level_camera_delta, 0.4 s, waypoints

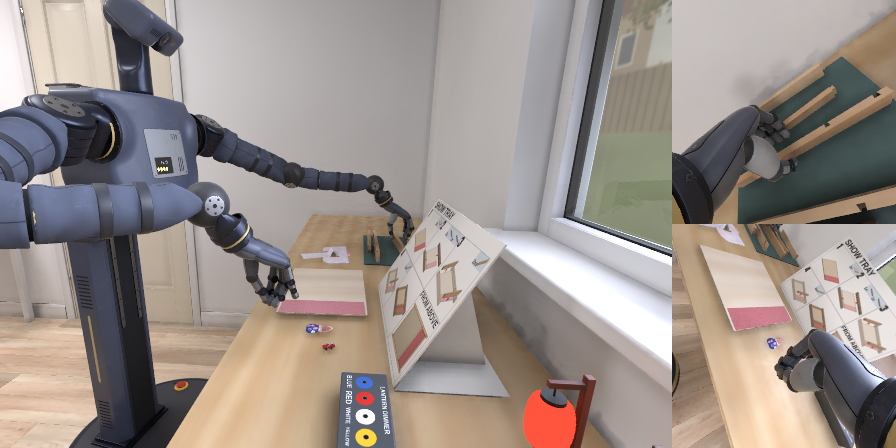R -130 296 603, 0 100 0, 81 0 59, 0, tips 15 46 122, 21 52 126, 6 49 125, -12 51 122, -28 87 110. L 252 350 1254, 0 100 0, -100 0 -2, 34, tips 15 -22 124, 21 -71 125, 4 -71 125, -13 -72 122, -28 -74 109. Base. Camera 408, 0 24 97, 100 -2 0

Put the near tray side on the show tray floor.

R500500500500500500501t505528483i498479491m499492495r500501500l500501500 L501528500500500500501t500500500i500500500m500500500r500500500l500501500 B500500500
